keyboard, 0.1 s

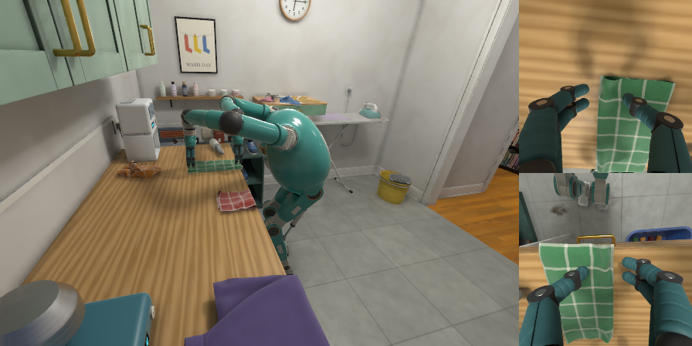R -105 496 1163, 0 100 0, 26 0 -97, 48, tips 0 -33 145, 12 31 146, -12 32 146. L -338 495 1103, -6 100 -2, -25 0 97, 47, tips 0 33 146, 12 -31 147, -12 -32 147. Base. Camera 1433, 1 44 90, 100 -3 0

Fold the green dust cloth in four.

R> d1 r1 x1 L> r1
